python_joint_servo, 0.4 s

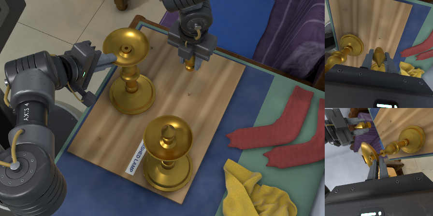R joints 102 15 -97 139 -50 -43 53, 410 58 1035, 42 70 -58, -27 -51 -81, 6. L joints 110 13 -115 81 -73 22 55, 591 149 971, 0 0 -100, 98 -21 0, 31. Torso joints 706. Camera 710 -479 1983, -13 42 -90, 96 28 -1
right.servo_j([1.788, 0.263, -1.696, 2.431, -0.875, -0.758, 0.926])
right.gripper.move(0.006)
left.servo_j([1.912, 0.234, -2.005, 1.421, -1.272, 0.376, 0.957])
left.gripper.move(0.031)
torso.move(0.706)

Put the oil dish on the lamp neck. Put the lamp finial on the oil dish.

right.servo_j([1.776, 0.266, -1.698, 2.440, -0.873, -0.776, 0.919])
right.gripper.move(0.000)
left.servo_j([1.913, 0.234, -2.004, 1.423, -1.273, 0.376, 0.959])
left.gripper.move(0.000)
